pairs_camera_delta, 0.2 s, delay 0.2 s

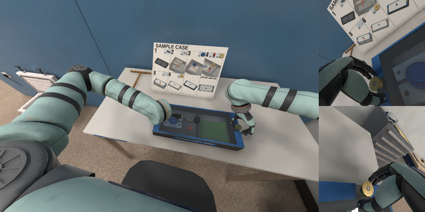R 377 101 508, 1 60 80, 63 62 -48, 44, tips 12 11 104, 17 68 106, 4 68 106. L -2 42 561, 2 58 81, 15 80 -58, 45, tips 13 -11 104, 18 -68 106, 3 -68 106. Base. Head 14 49. Camera 1400, -2 -59 -80

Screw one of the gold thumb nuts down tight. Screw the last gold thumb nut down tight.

R: position x=+2 y=-1 z=+1 rotation rx=-0.1 ry=-3.4 rz=-5.4 grip=-2 thumb thumb_x=+0 thumb_y=+1 thumb_z=+0 index index_x=+0 index_y=-1 index_z=+0 middle middle_x=+0 middle_y=-1 middle_z=+0 | L: position x=+0 y=-1 z=+1 rotation rx=-0.2 ry=-2.6 rz=-2.8 grip=-2 thumb thumb_x=+0 thumb_y=-1 thumb_z=+0 index index_x=+0 index_y=+1 index_z=+0 middle middle_x=+0 middle_y=+0 middle_z=+0 | base forward=+0 left=+0 turn_left=+0.0
